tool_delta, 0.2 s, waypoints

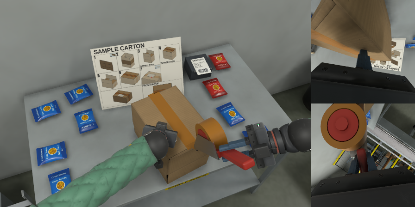R 205 701 358, -91 41 -5, 35 72 -60, 22. L 42 862 533, 18 69 70, -97 0 25, 0. Base. Camera 1110, 1 80 60, 100 -2 0

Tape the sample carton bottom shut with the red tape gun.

R500501500501497499478 L504500504500501500501 B500500500
